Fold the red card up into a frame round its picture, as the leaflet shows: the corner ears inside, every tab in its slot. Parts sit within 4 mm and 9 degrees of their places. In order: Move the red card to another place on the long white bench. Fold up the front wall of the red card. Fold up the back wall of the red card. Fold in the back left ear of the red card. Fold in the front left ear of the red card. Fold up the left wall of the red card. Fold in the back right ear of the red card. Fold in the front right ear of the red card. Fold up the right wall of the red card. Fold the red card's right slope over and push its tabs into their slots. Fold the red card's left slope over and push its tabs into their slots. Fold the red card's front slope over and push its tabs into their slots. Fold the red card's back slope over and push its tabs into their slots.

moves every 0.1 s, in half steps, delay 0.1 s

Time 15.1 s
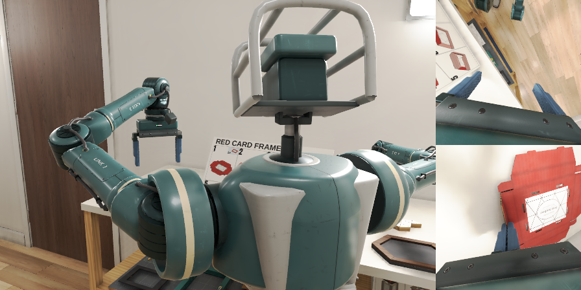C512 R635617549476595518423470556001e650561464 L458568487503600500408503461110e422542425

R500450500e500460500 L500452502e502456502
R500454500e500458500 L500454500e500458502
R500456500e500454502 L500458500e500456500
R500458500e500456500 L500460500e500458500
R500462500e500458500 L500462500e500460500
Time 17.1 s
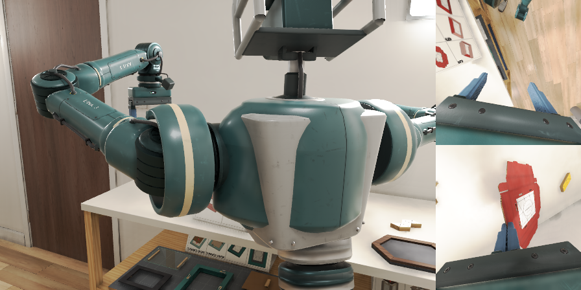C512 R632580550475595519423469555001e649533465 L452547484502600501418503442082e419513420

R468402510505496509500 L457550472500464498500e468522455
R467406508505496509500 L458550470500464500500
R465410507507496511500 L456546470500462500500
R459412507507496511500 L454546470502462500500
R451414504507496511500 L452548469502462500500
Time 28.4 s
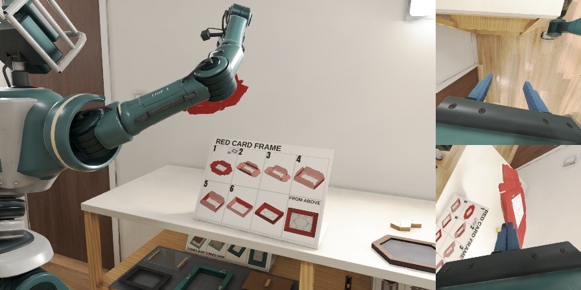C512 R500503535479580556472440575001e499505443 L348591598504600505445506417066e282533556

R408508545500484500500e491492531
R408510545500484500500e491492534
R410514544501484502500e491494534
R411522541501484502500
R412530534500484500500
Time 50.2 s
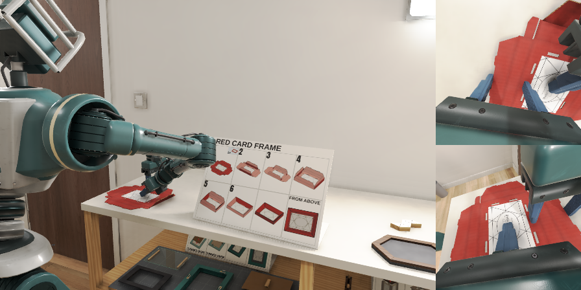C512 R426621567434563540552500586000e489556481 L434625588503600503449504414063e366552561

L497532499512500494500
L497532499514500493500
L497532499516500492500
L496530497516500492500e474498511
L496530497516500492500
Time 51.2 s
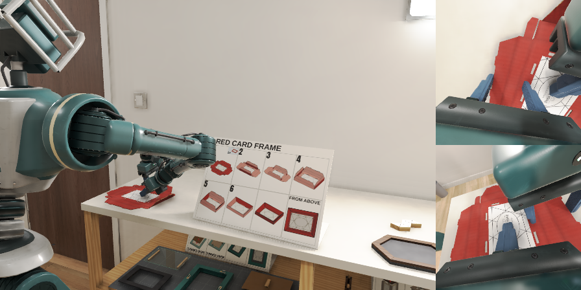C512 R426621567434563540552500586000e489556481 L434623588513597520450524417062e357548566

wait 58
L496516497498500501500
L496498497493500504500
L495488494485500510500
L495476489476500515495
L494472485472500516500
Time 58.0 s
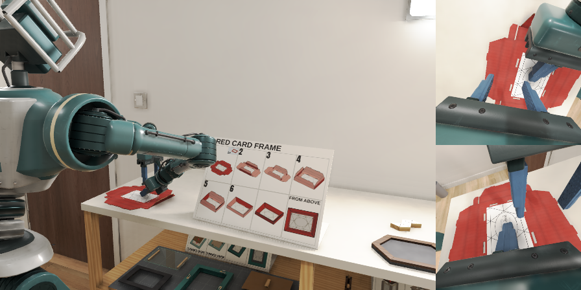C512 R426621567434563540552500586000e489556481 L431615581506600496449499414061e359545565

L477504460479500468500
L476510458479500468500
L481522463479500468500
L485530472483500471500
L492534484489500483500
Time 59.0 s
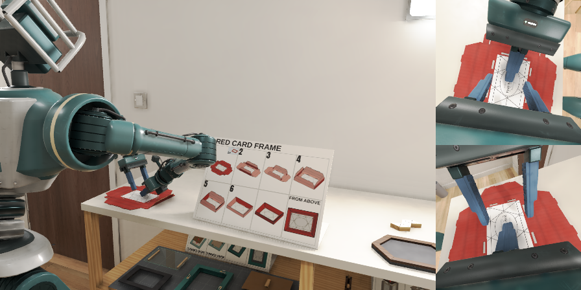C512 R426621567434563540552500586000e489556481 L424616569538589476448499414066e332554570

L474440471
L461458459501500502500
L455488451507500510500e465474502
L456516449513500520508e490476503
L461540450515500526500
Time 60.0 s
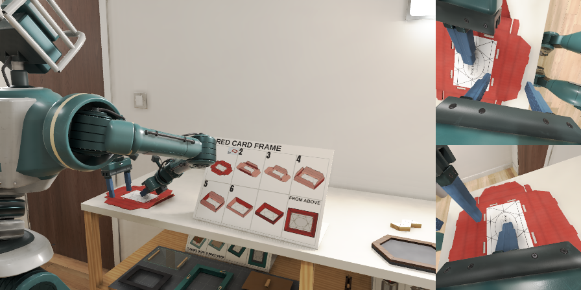C512 R426621567434563540552500586000e489556481 L408619550512599496449503414074e331546571

L504516498512500514500
L503506501
hold
hold
L513508500502498499518
L525514501
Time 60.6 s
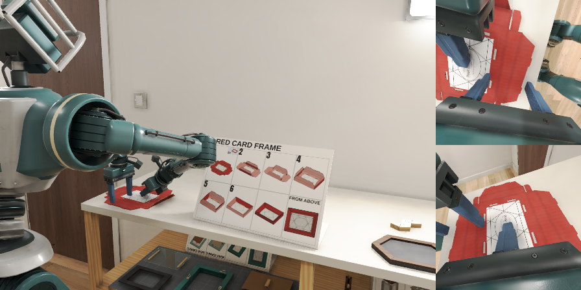C512 R426621567434563540552500586000e489556481 L409621550504600503449505414074e340547571

L521518501502498499500
L508520503
L501518502
L501514502
hold
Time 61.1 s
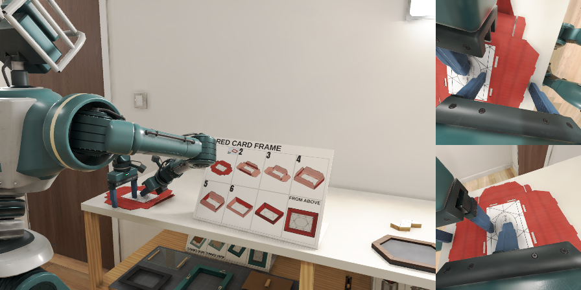C512 R426621567434563540552500586000e489556481 L412625550504600505450506414092e343549570

hold
L501508502502500499497
hold
L502508504502500499497
hold
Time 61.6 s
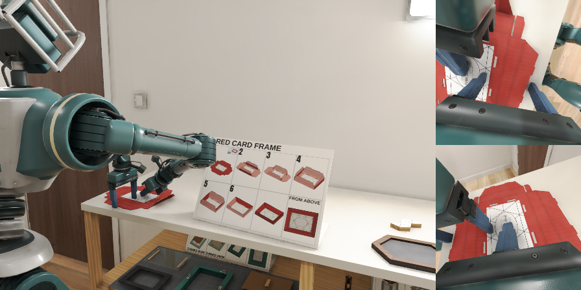C512 R426621567434563540552500586000e489556481 L412625549504600504450506414089e343549570

L503506505502500499497
hold
L504506507504500498497
hold
L504506507504500498497
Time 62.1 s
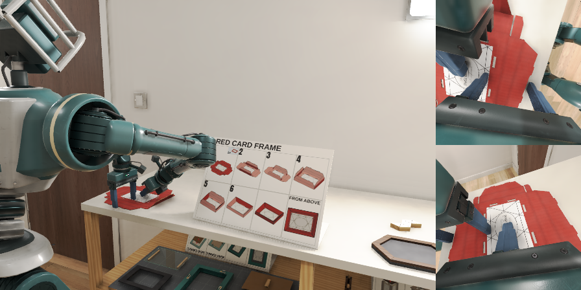C512 R426621567434563540552500586000e489556481 L412625549503600504449505414083e344550569

hold
L504506507504498498497
hold
L504506507502500499497
hold
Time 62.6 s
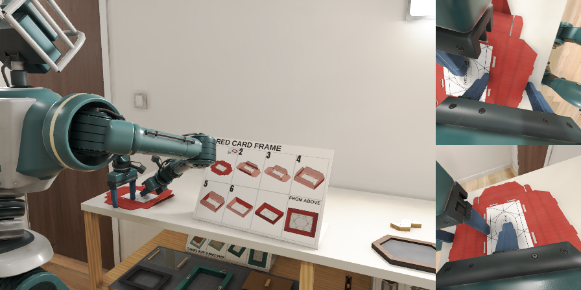C512 R426621567434563540552500586000e489556481 L411625549503600504450505414078e344549569

L504506507504500498497
hold
L505506509502498499497
hold
L505506509503498496497
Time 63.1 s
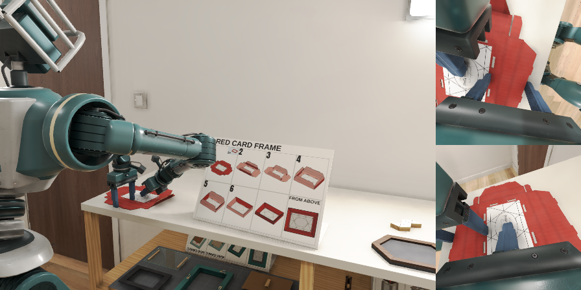C512 R426621567434563540552500586000e489556481 L411625548503600504449505414072e344550569

hold
L505506511502498499497
hold
L505506511504500498497
L505506511504500498497
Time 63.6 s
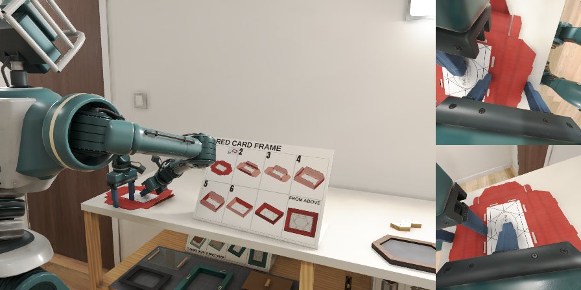C512 R426621567434563540552500586000e489556481 L411625548503600504449505414070e344550569

L506506512502498499497
hold
L506506512504498498497
L504506512504500498497
L504506512502500499497
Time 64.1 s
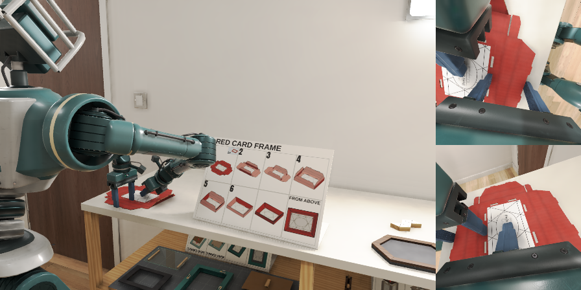C512 R426621567434563540552500586000e489556481 L411625548503600504449505414068e344550569

L504506512502500499497
L504506512504498498497
L504506512502498499497
L506506512502500499497
hold
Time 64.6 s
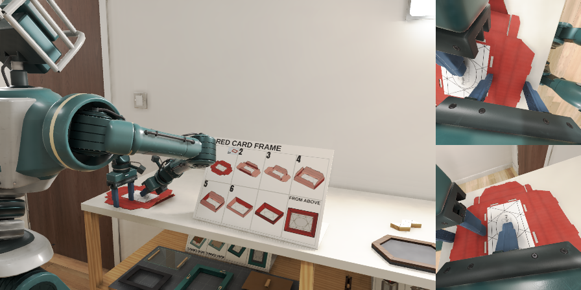C512 R426621567434563540552500586000e489556481 L411625548503600504450505414065e344550569

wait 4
L505502511
L506498512504498498500
L506494512
L506488512504500495500
L506482512506500495500
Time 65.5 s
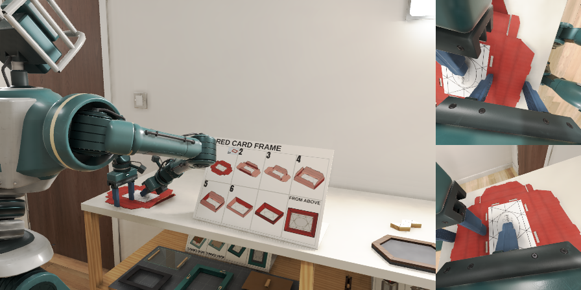C512 R426621567434563540552500586000e489556481 L412625549503600504450506414064e344549569

L507480514511500495500
L509480518511498495500
L511480517510498493500
L512480519
L513480520505500497500
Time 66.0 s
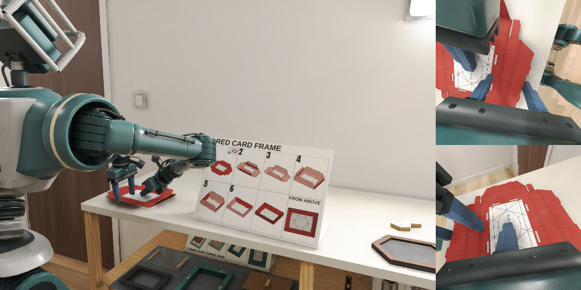C512 R426621567434563540552500586000e489556481 L412620550507599510450513414064e343547570

L513482520
L513486520
L509492518
hold
hold
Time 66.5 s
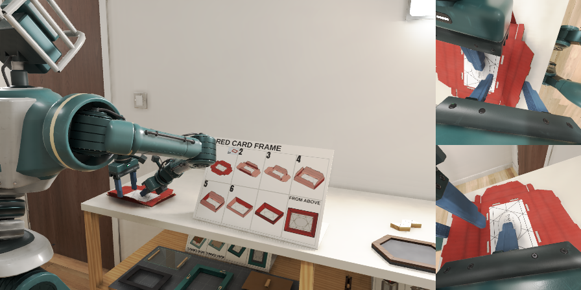C512 R426621567434563540552500586000e489556481 L414616552508599511450513414063e343544570

hold
L508500512
L512498519501500497500
L515494524495500496500
L515492528489498492504
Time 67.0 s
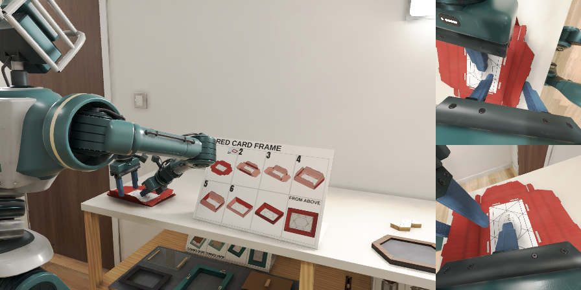C512 R426621567434563540552500586000e489556481 L415615554508599511450514414063e343544570

L513494529486500489500
L511496526485500488496
L510498524486500487500
L513500525485500483500
L516504532482502478500
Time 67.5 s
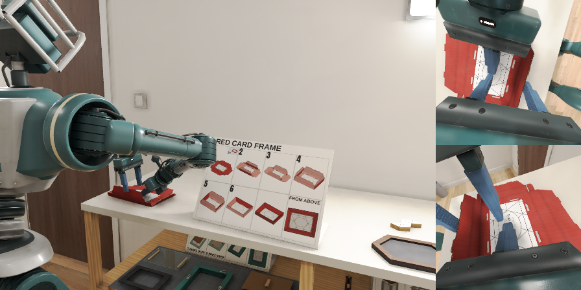C512 R426621567434563540552500586000e489556481 L418614559518598498451507413064e338546571

L519508542483500471500
L518518540484500468500
L514528531485500472500
L507532519491500482505e479524495
L503526510
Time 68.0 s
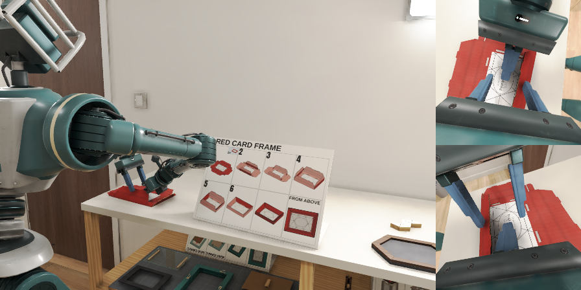C512 R426621567434563540552500586000e489556481 L423618567541590483453505412064e329553570

L499502507
L497476508500500500497
L501448515
L508432520
L513442534
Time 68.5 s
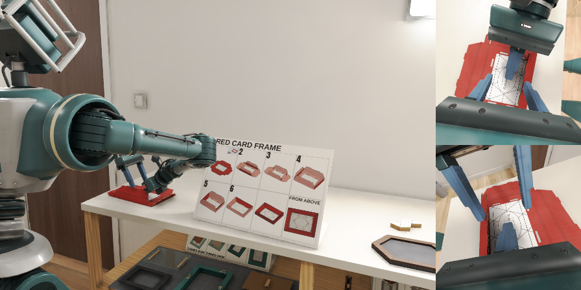C512 R426621567434563540552500586000e489556481 L423612569543589483453506412066e327552570

L518460553502500504500
L523488567505500513500
L528510569507502523500
L531536560510502529500
L531554547511502530520
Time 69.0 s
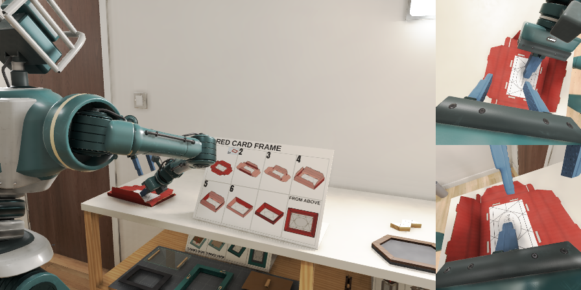C512 R426621567434563540552500586000e489556481 L428607584532594486452504413066e338547571

L527566531512500532500
L523568515512500532500
L518554504513502529500
L512536501512502528500
L505516502509500518500
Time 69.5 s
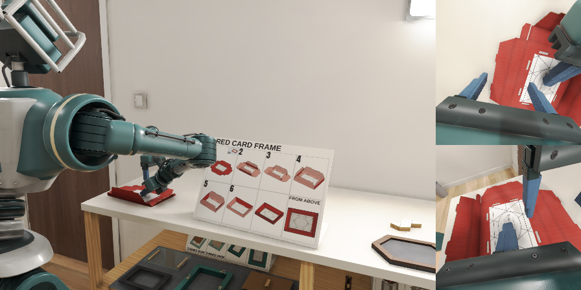C512 R426621567434563540552500586000e489556481 L434620589506600496450499413086e363549563

hold
L499502503
hold
L503504501
L504512498
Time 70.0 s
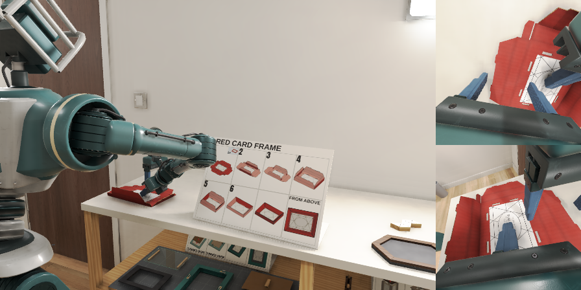C512 R426621567434563540552500586000e489556481 L434621589501600499450499413086e368549560

L506522495
L505524497
L504520498
L501516502
L501512502
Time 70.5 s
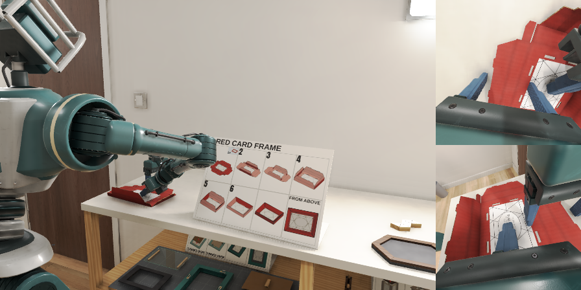C512 R426621567434563540552500586000e489556481 L435625588501600499450499413086e370551559

L498510501
L496510497498500501497
L497510495
L495510491496500502497
L495510489496500502497
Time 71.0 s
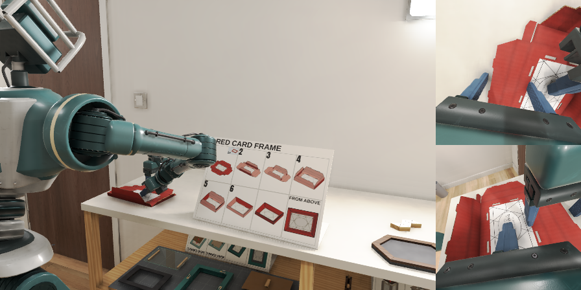C512 R426621567434563540552500586000e489556481 L435626588501600500450500413081e369551559

L495510491496500502497
hold
L497510495496502502497
hold
L499510494496500502497
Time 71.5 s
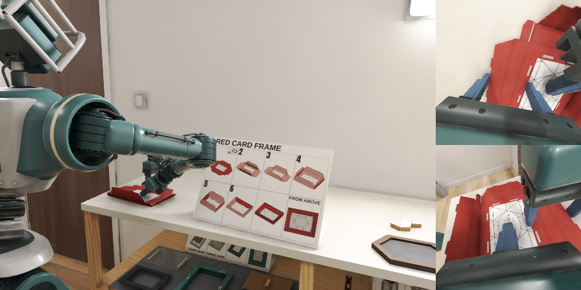C512 R426621567434563540552500586000e489556481 L434626587501600500450500413076e368551560

hold
L499510494496500502497
hold
L496510493496500502497
L496510493496500502497
L496510493496502502497
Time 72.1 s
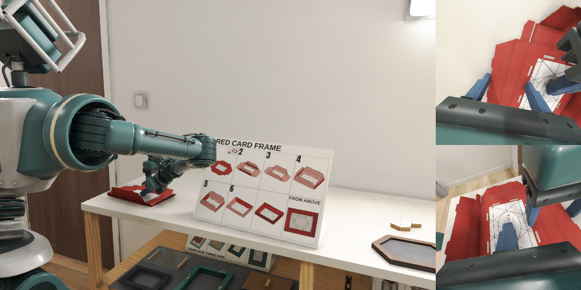C512 R426621567434563540552501586000e489556481 L434626587501600500451500413073e368551560

L496510493496502502497
L498510492496500502497
L497510490496500502497
L497510490496500502497
L495510491496500502497
L495510491496500502497
L495510491496500502497
L495506491496500502497
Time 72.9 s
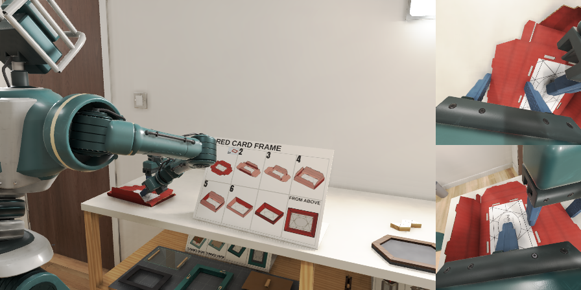C512 R426621567434563540552501586000e489556481 L434626588501600500450500413071e368551560

L496502493496500502497
L499498494496502502497
L497492495495502503500
L498488492493500504497
L497484490491500505500
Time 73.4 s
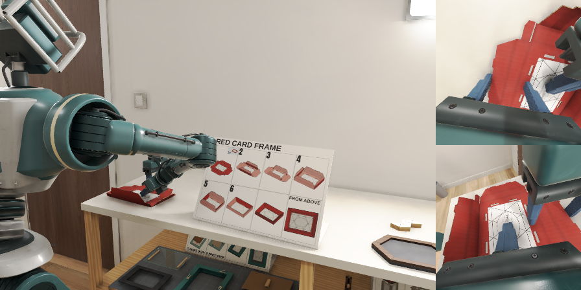C512 R426621567433563540552501586000e489556481 L434625588501600499450499413068e368551560

L496484488489500505497
L495482487489500505500
L494484485493502504497
L492484484495502503500
L491486482
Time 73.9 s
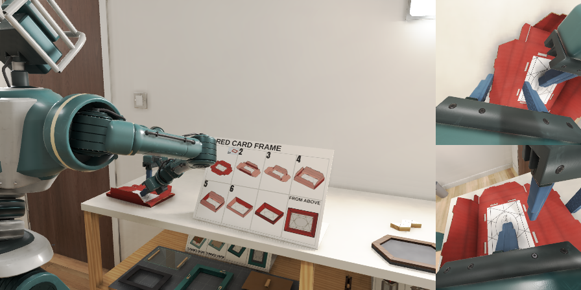C512 R426621567433563540552501586000e489556481 L434620586498600494450494413063e369549560

L491488482
L493496486
L495502489
hold
hold
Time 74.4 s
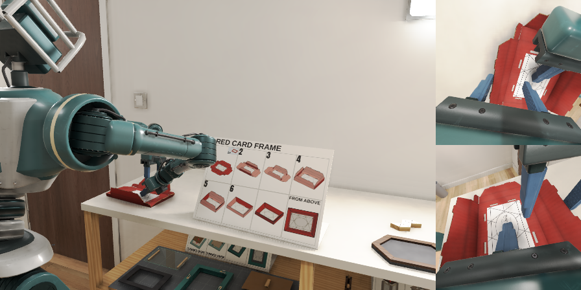C512 R426621567434563540552500586000e489556481 L432616584498600494450493414063e366547562

L497500490498498501500
L494496485
L493494481496498493500
L490494480496500484505
L485498474494500476500
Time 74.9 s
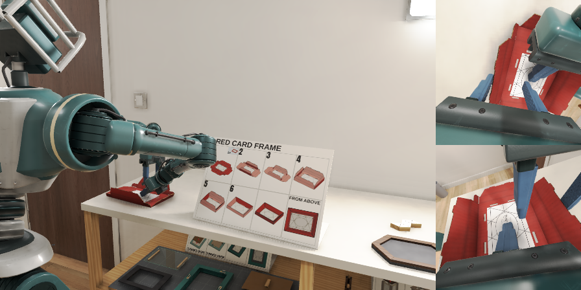C512 R426621567434563540552500586000e489556481 L431615582500600493451494413062e363546564

L481500467492500471500
L477504460485500467500
L475508461481500467500
L478520466479500468500
L485530474482500473500
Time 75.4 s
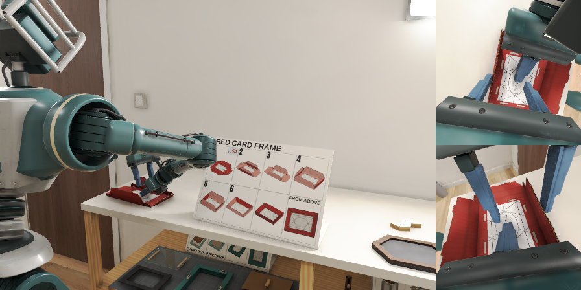C512 R426621567434563540552500586000e489556481 L427615573526595485450500413068e341550570

L493536486489500483503
L498528496495500494500e492514497
L497494504497500499497e495490503
L489458510
L478430523500500504500
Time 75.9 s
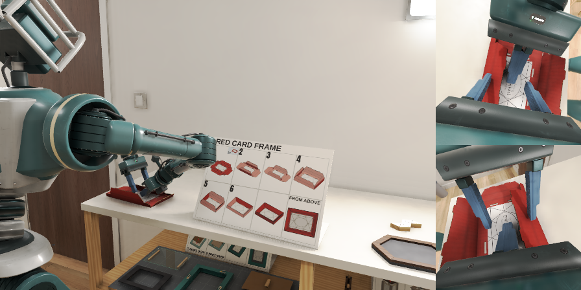C512 R426621567434563540552500586000e489556481 L425619569539589477450500413068e332555570

L468422539503500505484
L455442557505498509500
L444472571506498512500
L443506577510500515500
L450532577510500515500
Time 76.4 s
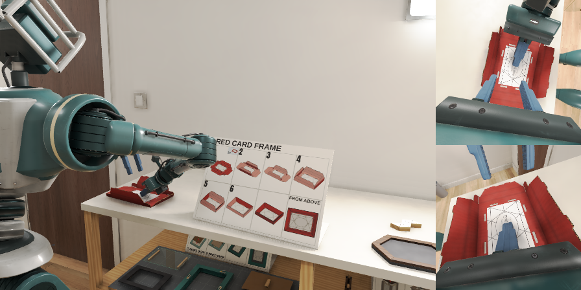C512 R426621567434563540552500586000e489556481 L415604580534592481451500413050e325546571

L465558563511500517500
L480572549511500517500
L494564528512500514500
L501546515512498514500
L505524506
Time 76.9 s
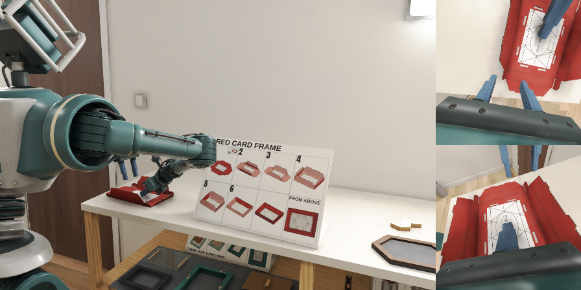C512 R426621567434563540552500586000e489556481 L407617595521597490451502413050e329549571

L504510503
hold
hold
L499520498
L495536491
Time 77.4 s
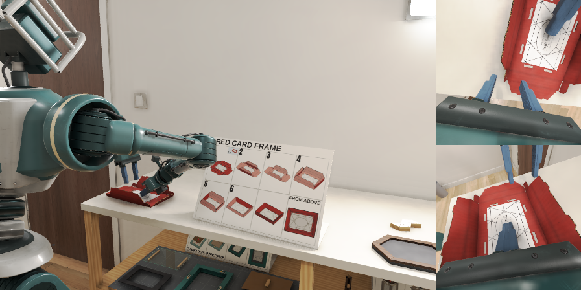C512 R426621567434563540552500586000e489556481 L407620595518598493452503413050e331549571

L485530472
L477510456
L486502455
L504502464
L517502471
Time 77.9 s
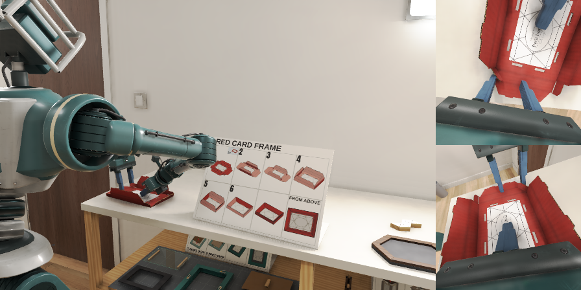C512 R426621567434563540552500586000e489556481 L403624588518598494452503413050e325551571

L521504476
L528504484
L535498489
L520476492e515482503
L494456492
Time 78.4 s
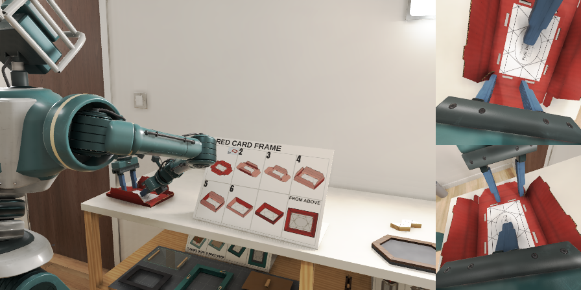C512 R426621567434563540552500586000e489556481 L409624582518598493452503413050e330552571

L452462486
L423480472
L417494453
L430506439
L455526447
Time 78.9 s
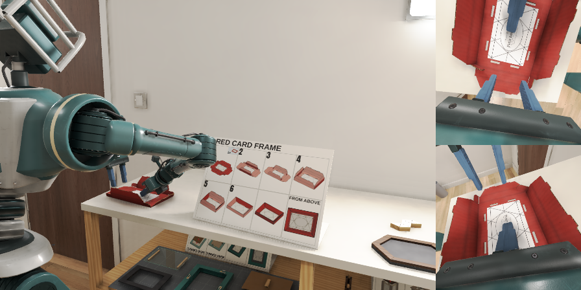C512 R426621567434563540552500586000e489556481 L397617575518598494452503412050e316546570

L479540468
L495538489
L504526507
L516514530
L530506545
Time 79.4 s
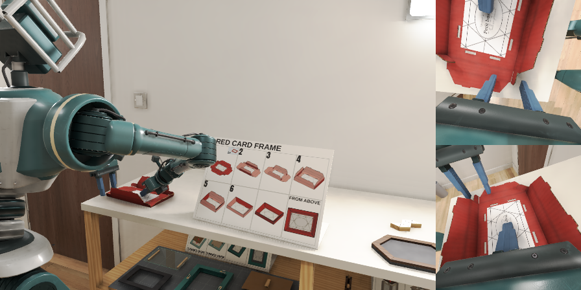C512 R426621567434563540552500586000e489556481 L391624568518598493452503413050e311549569

L535502538
L535500520
L532500506
L533500499
L534500487
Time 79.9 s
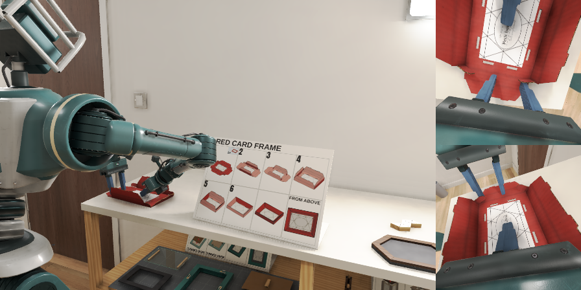C512 R426621567434563540552500586000e489556481 L399624575518598493451503413050e319550570

L531494482
L520474494
L508456512500502500510
L500464518501516502500e505474504
L497484515503530501500
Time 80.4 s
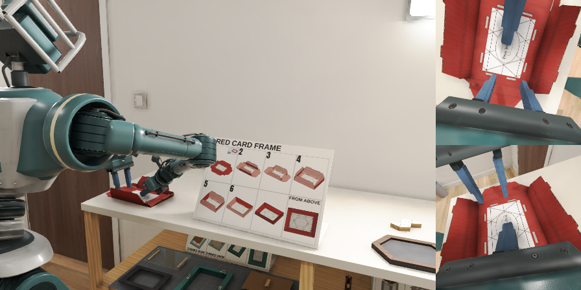C512 R426621567434563540552500586000e489556481 L405619573518598493451503413050e324549571

L497494513504538500500
L496496513504540500500
L494494514505540502500
L492496515505540502500
L492496515504538500500
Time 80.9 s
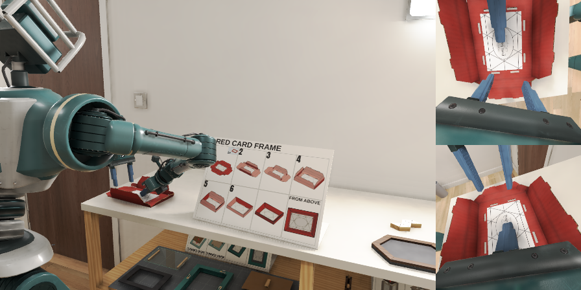C512 R426621567434563540552500586000e489556481 L404616577515599492426506433060e325546571

L492496515504538500500
L489496514504538500500
L487498514504540500500
L485502514505540502500
L487504514505538502500
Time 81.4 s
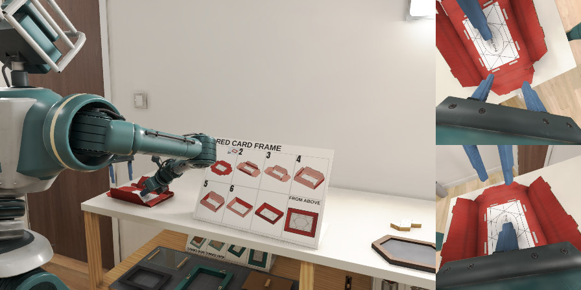C512 R426621567434563540552500586000e489556481 L403614580512599492407508463060e324545571

L488508511504538500500
L487512509504538500500
L490516507504538500500
L494518505505540502500
L496520506505540502500
